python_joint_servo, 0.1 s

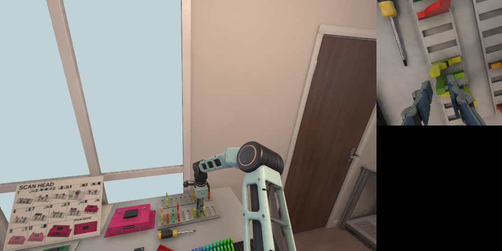R joints 33 50 39 93 -38 51 -69, 566 -59 81, 0 0 -100, 100 -1 0, 27. Torso joints 453. Base. Camera 12 117 757, 94 -18 -28, -19 -98 0
arm.servo_j([0.580, 0.875, 0.685, 1.621, -0.669, 0.894, -1.202])
arm.gripper.move(0.027)
torso.move(0.453)
base.move(0.000, 0.000, 0.000)

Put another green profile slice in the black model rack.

arm.servo_j([0.581, 0.875, 0.687, 1.621, -0.671, 0.895, -1.210])
arm.gripper.move(0.009)
